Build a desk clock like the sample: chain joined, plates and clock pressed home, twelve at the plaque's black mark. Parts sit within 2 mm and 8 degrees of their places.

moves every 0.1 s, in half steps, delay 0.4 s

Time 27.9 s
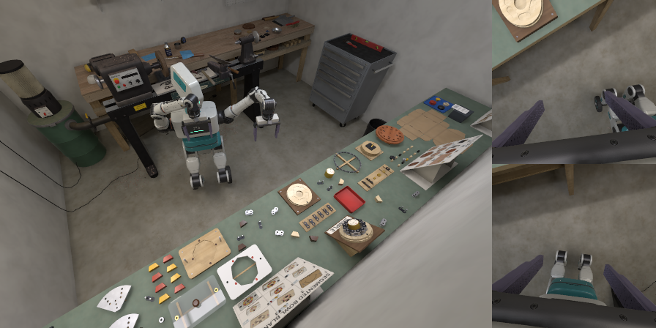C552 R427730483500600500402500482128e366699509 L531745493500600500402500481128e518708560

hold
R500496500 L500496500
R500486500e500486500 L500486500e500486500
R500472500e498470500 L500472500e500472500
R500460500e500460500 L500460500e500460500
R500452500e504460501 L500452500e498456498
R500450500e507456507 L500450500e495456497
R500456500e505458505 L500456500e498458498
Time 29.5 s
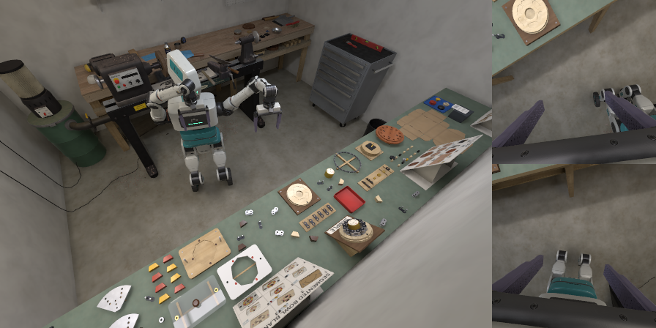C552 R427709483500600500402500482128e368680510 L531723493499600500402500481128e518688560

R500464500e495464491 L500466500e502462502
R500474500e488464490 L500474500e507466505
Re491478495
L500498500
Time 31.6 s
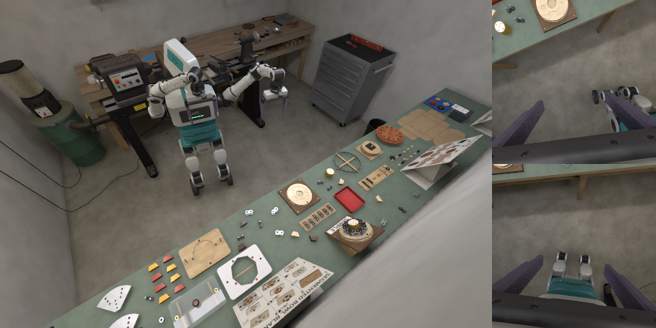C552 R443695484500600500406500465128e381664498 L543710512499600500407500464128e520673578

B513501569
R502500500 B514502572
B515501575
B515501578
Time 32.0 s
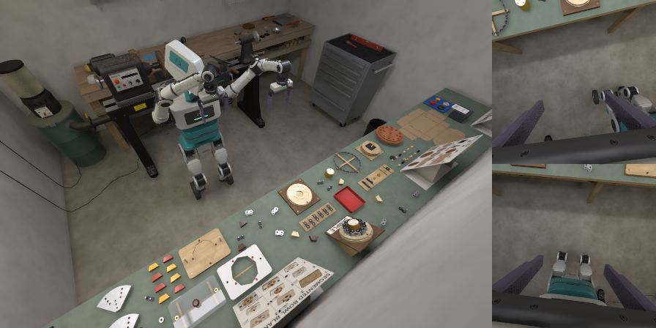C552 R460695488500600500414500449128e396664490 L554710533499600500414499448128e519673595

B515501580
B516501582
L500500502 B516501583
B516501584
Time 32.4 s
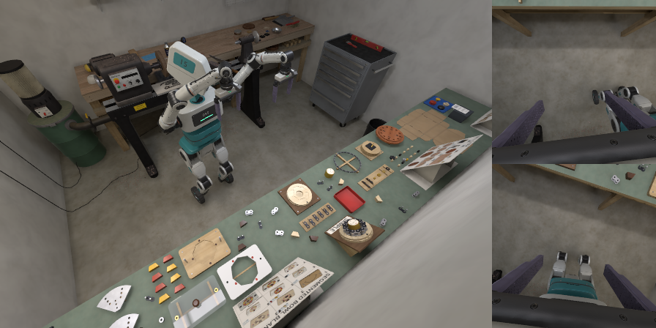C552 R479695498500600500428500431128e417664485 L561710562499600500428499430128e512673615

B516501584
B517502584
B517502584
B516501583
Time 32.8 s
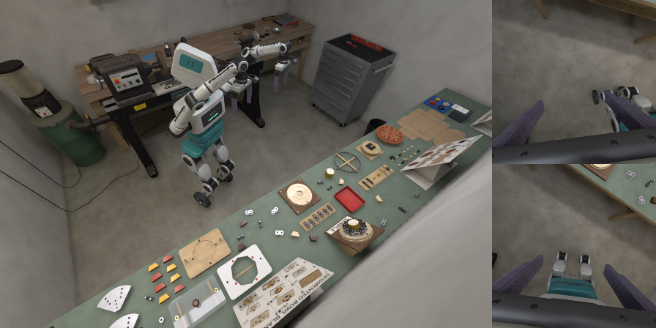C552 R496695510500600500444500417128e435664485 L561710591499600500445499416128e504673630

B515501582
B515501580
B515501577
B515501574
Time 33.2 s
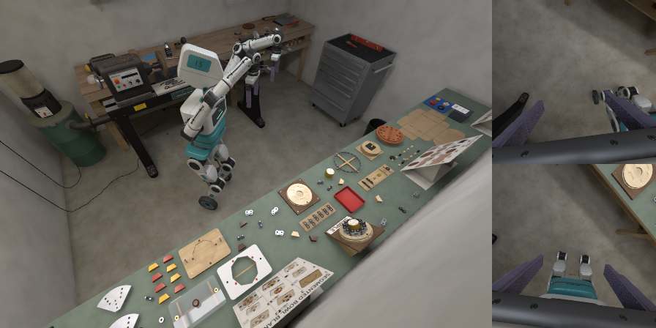C552 R511695530500600500468500405128e459664490 L553710625500600499469499405128e488673647

B514501571
B513501568
B512501565
B512501560
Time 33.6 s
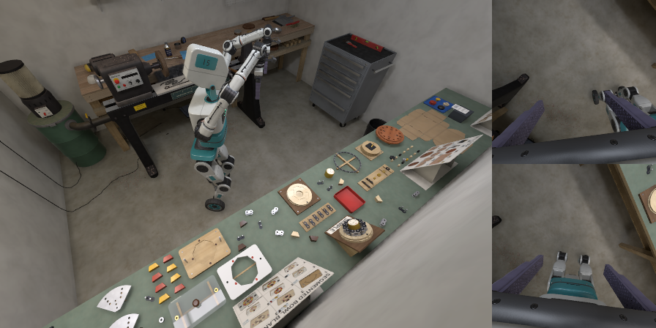C552 R521695554500600500495500400128e484664502 L535710657500600499496499400128e465673662

B511500555
B510500551
L502498498 B509500546
R500500498 B508500541
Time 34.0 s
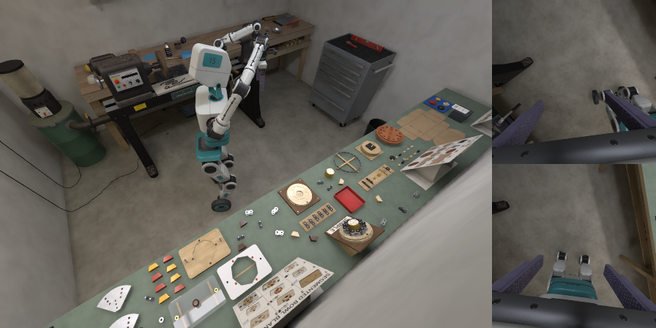C552 R523695571500600500513500401128e495664512 L519710675500600499514499401128e451673666

B507500535
B505501529
B504501524
B503500518
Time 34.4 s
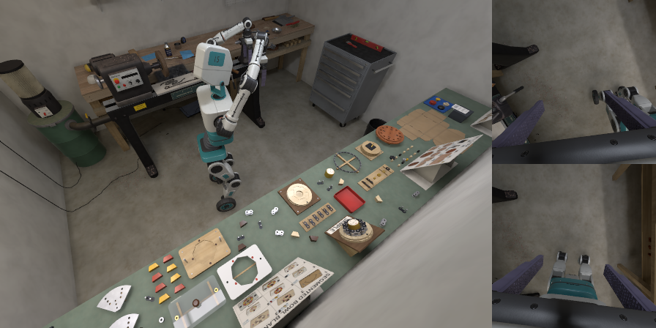C552 R523695586500600500528500404128e504664523 L503710687500600499529499404128e437673668

L502500498 B503500512
R502500498 L504500497
B503500501
B508500500
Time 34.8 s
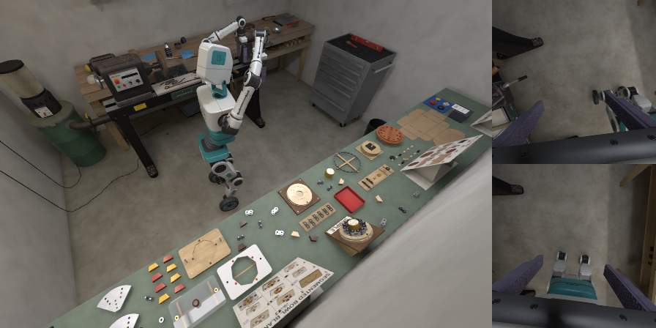C552 R522695594500600500537500407128e509664530 L492710694500600499538499408128e429673669

B517500500
B526500500
B534500500
B541500500
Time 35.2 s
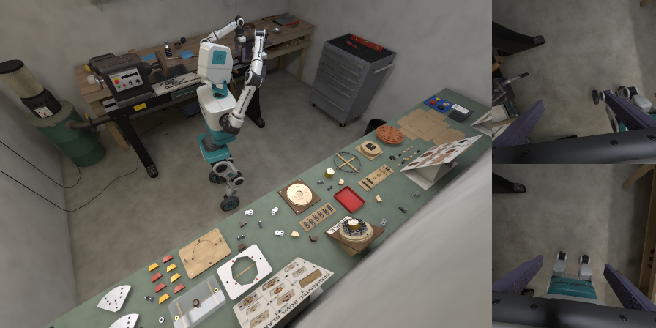C552 R522695596500600500539500408128e511664532 L490710695500600499540500408128e427673669

R502500500 B547500500
B552500501
B557500501
B562500500
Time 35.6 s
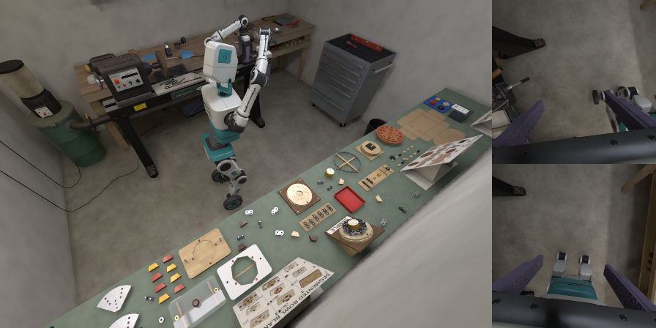C552 R534695601500600500539500408128e525664538 L502710700500600500540500408128e441673675

B566500500
B568500500
B569500500
B569500500
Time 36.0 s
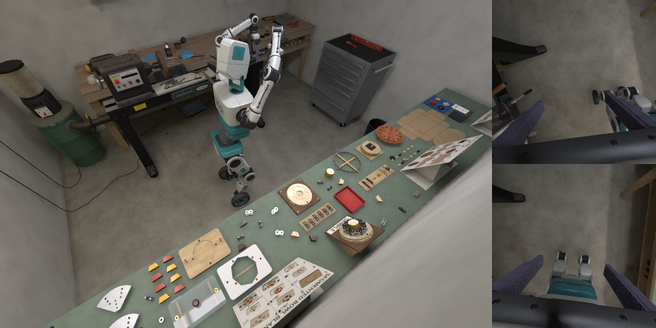C552 R552695610500600500539500408128e541664545 L520710708500600500540500409128e457673682

B569500501
B568500501
B566500500
B563500500
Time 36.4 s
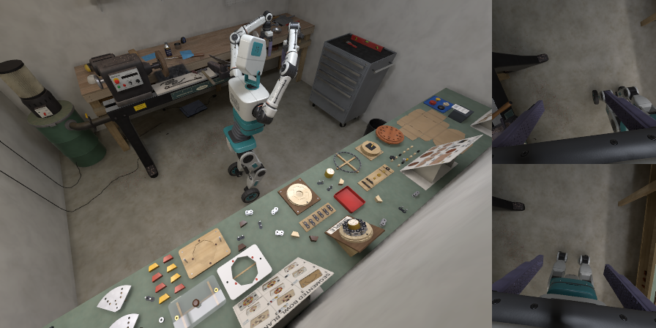C552 R580695622500600500539500408128e568664557 L548710720500600499540500408128e485673694

B558500500
B553500500
B547500500
B541500500
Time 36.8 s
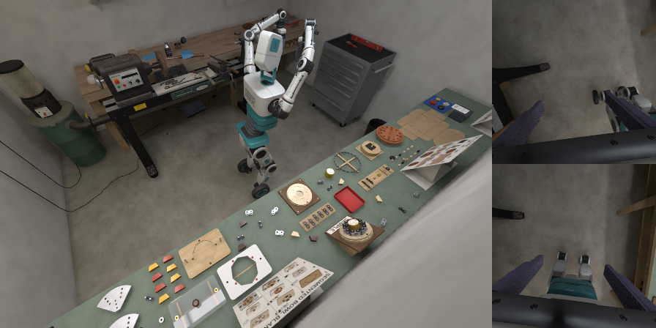C552 R611695635500600500540500408128e602664571 L579710734500600499540500409128e519673708

B534500500
B527500500
B519500500
B510500500
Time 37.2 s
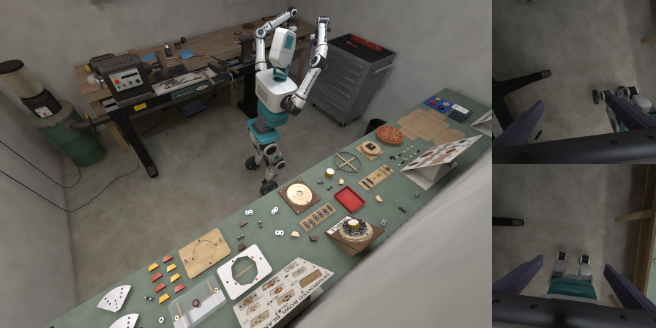C552 R632695644500600500540500408128e622664580 L599710743500600499540500409128e538673717

hold
B501500496
B502500491
B504500485
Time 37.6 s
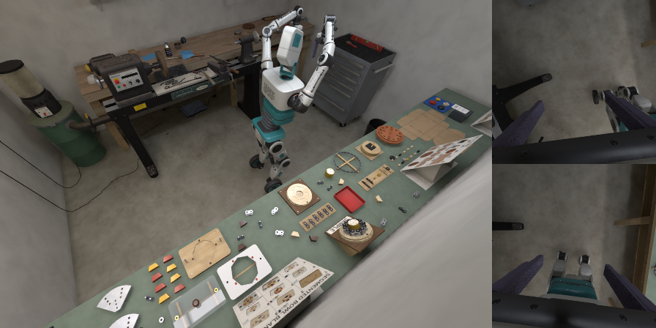C552 R642695649500600500540500408128e630664584 L609710747500600499540500409128e546673720

B505500480
B506500474
B507499469
L502500498 B508499464
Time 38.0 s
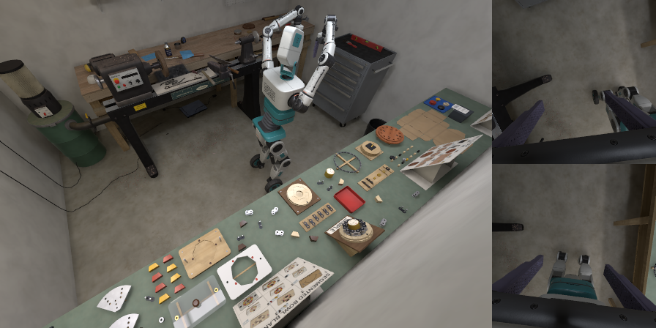C552 R642695647500600500538500407128e630664582 L612710746500600499539500408128e550673721

L504500497 B509500459
B510500455
R500500500 B511500450
B511499446
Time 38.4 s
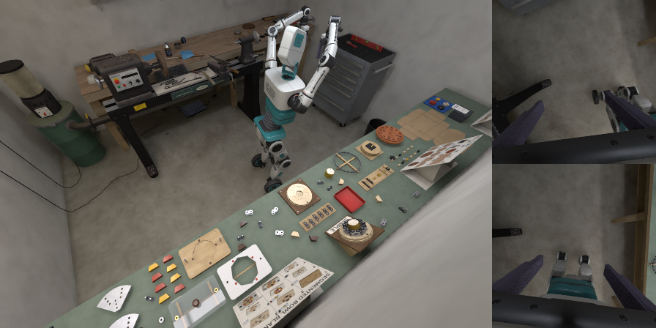C552 R647695642500600500531500405128e631664578 L624710743500600499532499405128e559673722

R502500498 B512499442
B513499438
L502500500 B514499434
B515499430
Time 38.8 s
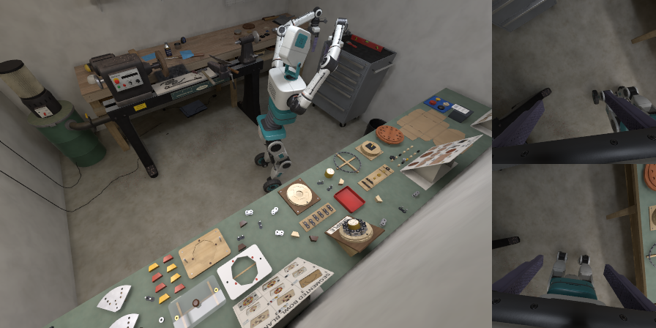C552 R656695631500600500518500402128e631664570 L647710735500600499519500402128e580673722

B516499427
R500500498 B516499425
B517499423
B517499421
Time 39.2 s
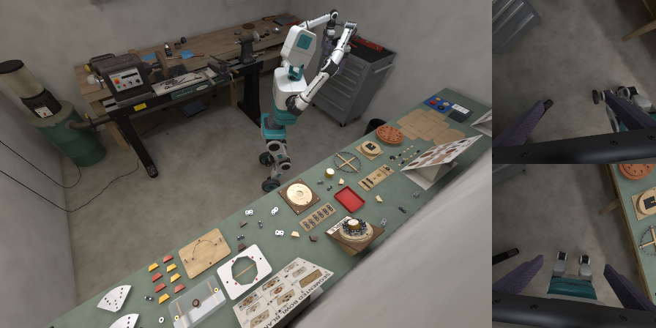C552 R666695612500600500496500400128e627664556 L679710715499600500497500400128e615673716

B518499419
L500500498 B518499417
B518498416
B518498415
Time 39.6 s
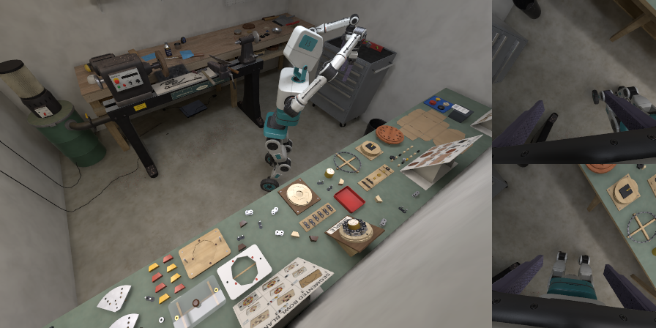C552 R672695589500600500473500404128e621664544 L709710686499600500474500403128e647673702

B518499415
B518499415
B518498415
B518498416
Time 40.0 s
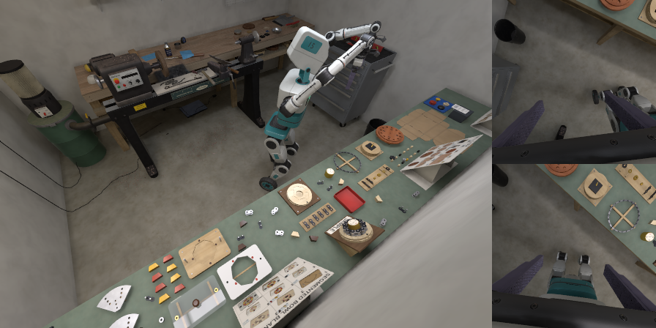C552 R672695563500600500450500414128e611664532 L732710648499600500451500413128e677673679

B518499417
B518499419
B517499420
B516499422
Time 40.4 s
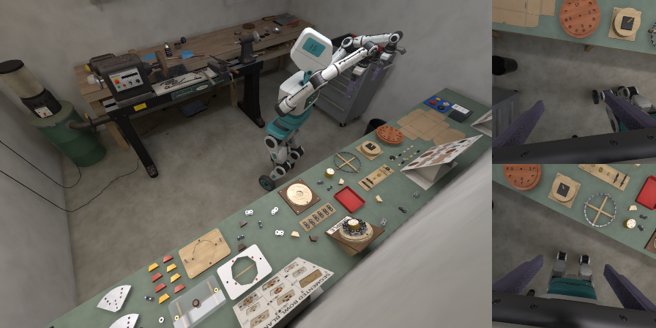C552 R665695538500600500429500430128e599664524 L745710604499600500430500429128e700673648

B516499425
B516499428
B515499431
B514499434
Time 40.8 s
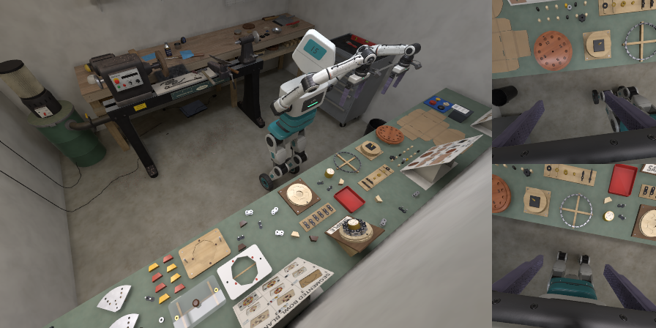C552 R653695516500600500414500449128e585664519 L747710560499600501414500449128e714673615

B514499437
L500500502 B513499441
B512499445
B511500450
